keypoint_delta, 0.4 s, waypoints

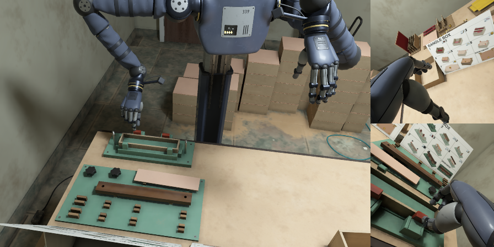R -173 803 927, -1 96 -28, -13 -28 -95, 16, tips 17 26 125, 15 71 126, 6 43 75, -10 40 66, -21 39 59. L 338 439 683, 0 100 0, -14 0 99, 96, tips 15 12 123, 21 -106 124, 4 -106 125, -13 -107 122, -28 -104 102. Base. Camera 902, 2 65 76, 100 -3 0

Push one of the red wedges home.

R500500500502504513498496486t543575452i509570473m498604533r493595540l482572535 B500500500
